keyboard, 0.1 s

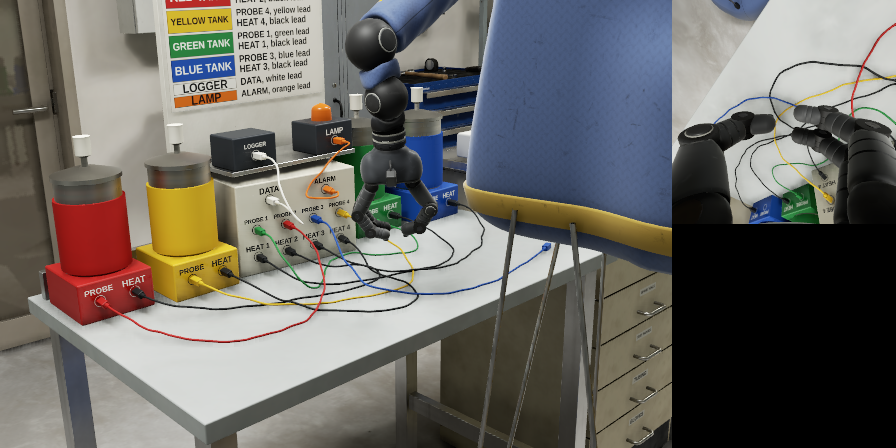R 99 440 1402, 6 99 13, -99 5 13, 19, tips 0 -22 159, 15 20 160, -15 20 160. Base. Camera 575, -1 28 96, 100 3 0

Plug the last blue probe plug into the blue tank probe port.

> d17 f2 w12 e2
